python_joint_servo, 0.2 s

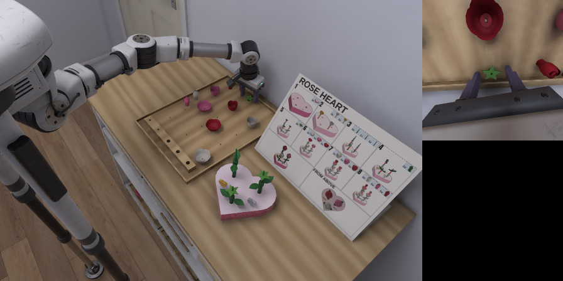R joints -6 82 95 56 99 75 138, 882 -257 22, 14 -3 -99, 17 99 0, 54. Torso joints 690. Base. Camera 3 -637 858, 55 35 -76, 54 -84 0
arm.servo_j([-0.103, 1.436, 1.660, 0.979, 1.732, 1.311, 2.403])
arm.gripper.move(0.054)
torso.move(0.690)
base.move(0.000, 0.000, 0.000)

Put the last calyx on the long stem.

arm.gripper.move(0.014)
